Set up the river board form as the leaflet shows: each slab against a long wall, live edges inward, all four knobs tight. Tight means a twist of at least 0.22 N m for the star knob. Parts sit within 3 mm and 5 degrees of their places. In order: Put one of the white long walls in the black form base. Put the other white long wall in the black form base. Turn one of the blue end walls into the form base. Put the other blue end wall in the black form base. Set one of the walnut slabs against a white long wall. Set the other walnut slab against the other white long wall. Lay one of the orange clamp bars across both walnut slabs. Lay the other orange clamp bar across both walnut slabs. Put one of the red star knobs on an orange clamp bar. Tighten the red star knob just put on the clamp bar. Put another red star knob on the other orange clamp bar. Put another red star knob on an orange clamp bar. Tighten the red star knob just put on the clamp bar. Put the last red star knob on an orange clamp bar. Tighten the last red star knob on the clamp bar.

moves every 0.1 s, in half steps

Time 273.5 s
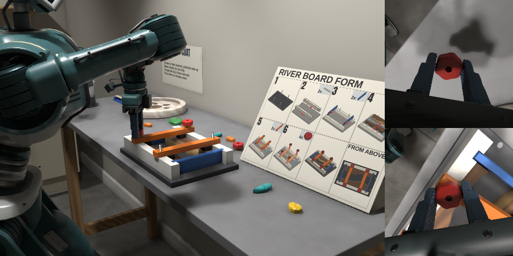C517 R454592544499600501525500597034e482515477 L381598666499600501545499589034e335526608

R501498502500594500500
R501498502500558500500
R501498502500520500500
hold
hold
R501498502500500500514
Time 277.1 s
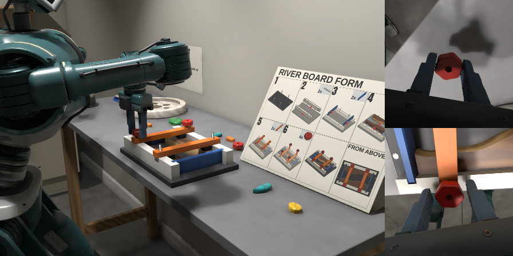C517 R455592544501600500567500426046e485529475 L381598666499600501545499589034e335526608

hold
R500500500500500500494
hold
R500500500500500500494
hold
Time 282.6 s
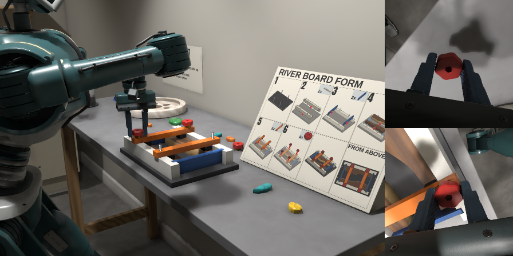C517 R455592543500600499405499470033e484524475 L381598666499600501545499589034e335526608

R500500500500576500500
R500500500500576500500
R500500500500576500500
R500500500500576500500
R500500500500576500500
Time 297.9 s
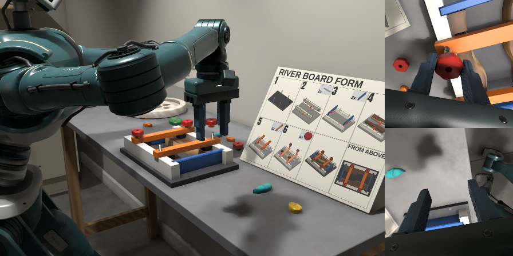C517 R507568464500600499416499446051e476524397 L509583536499600499400499493034e460541593

L501514498
hold
hold
L500500500
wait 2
L502500499
L504502499
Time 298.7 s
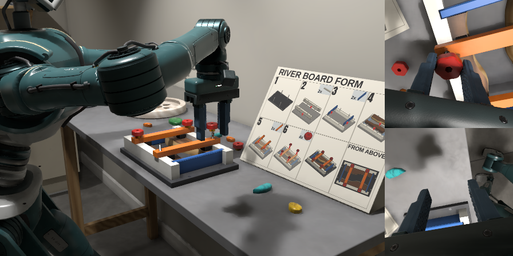C517 R507568464500600499416499446051e476524397 L510585536499600498400499493034e460542592

L504504499
L502504499
L500504500
L500504500
L500504500
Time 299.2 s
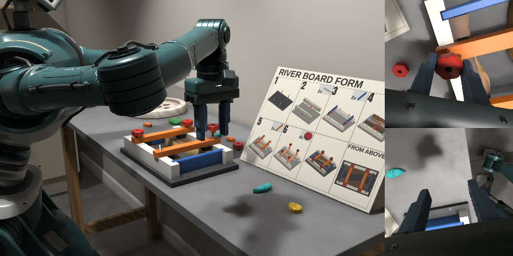C517 R507568464500600499416499446051e476524397 L510586535499600498400499493034e460542592

L500504500
L500506500
L500506500
hold
L499504498
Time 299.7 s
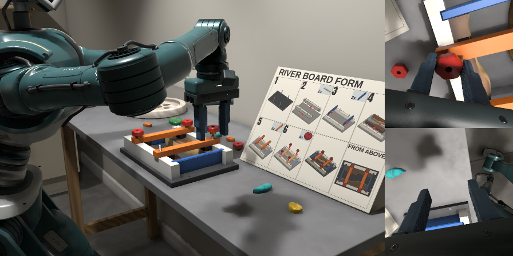C517 R507568464500600499416499446051e476524397 L510587536499600499400499493034e460543592

L499504498
L502504499
L502506499
L500506500
L500506500
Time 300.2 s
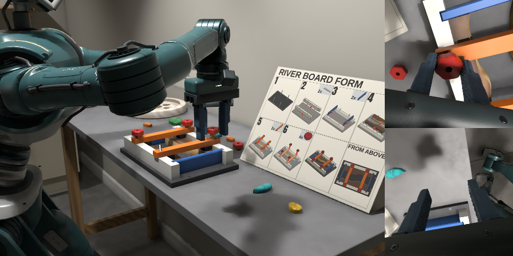C517 R507568464500600499416499446051e476524397 L510588536499600499400499493034e460544592

L502506499
L502504499
L502504499
L502500499
hold
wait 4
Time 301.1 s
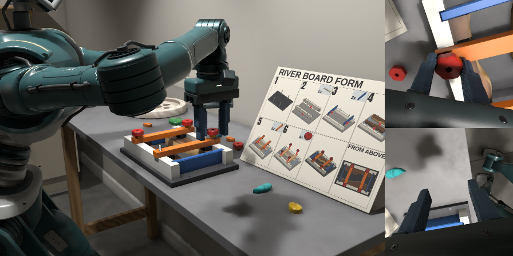C517 R507568464500600499416499446051e476524397 L510589536499600499400499493034e460544592

L502500499500514500500
L502502499500548500500
L502502499499578498500
L502502499500590500500
L502502499500592500500
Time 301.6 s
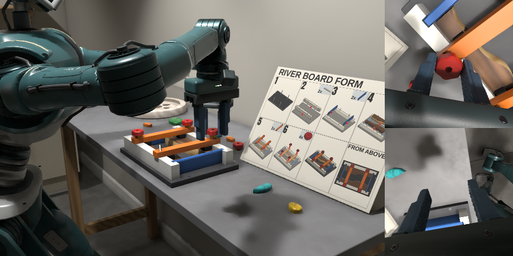C517 R507568464500600499416499446051e476524397 L509589536498600499409499541034e460544592

L502504499498592501500
L500504500500592500500
L500502500500590500500
L500502500500592500500
L500504500500592500500
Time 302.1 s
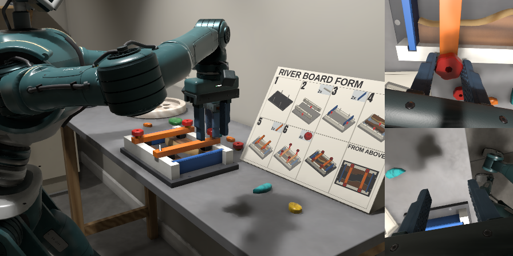C517 R507568464500600499416499446051e476524397 L509589537498600501464499593034e460544592

L501504502500592500500
L501502502500590500500
L501502502500590500500
L502504501500592500500
L502504501500592500500
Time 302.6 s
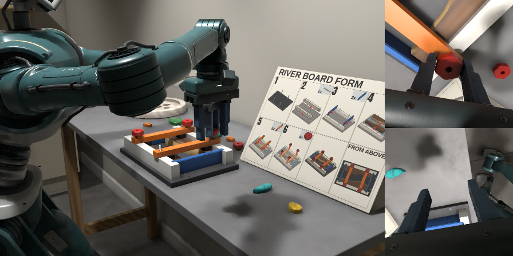C517 R507568464500600499416499446051e476524397 L510589539499600502555499584034e460543593

L502504501500590500500
L502502501500590500500
L502502501500590500500
L502504501500590500500
L502504501500590500500
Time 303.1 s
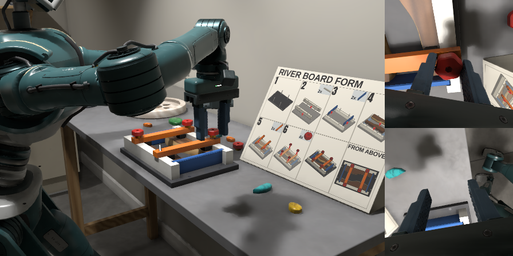C517 R507568464500600499416499446051e476524397 L511589539501600501599499513034e460543593

L502504501500590500500
L502502501500590500500
L502504501500590500500
L502504501500590500500
L502504501500590500500
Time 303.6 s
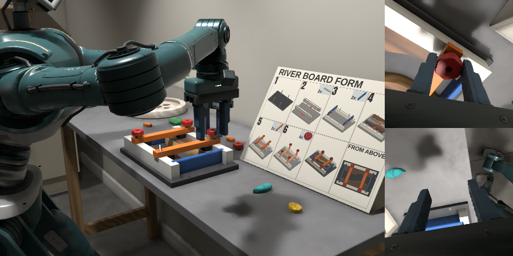C517 R507568464500600499416499446051e476524397 L512589538502600500574499433034e460543593

L504502501500590500500
L504504501500590500500
L504504501500590500500
L504504501500590500500
L504502499500590500500
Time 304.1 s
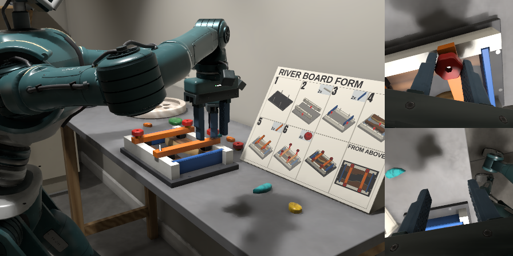C517 R507568464500600499416500446051e476524397 L512589537501600499507499400034e460543592

L504502499500590500500
L504502499499570498500
L504502499499534498500
hold
hold
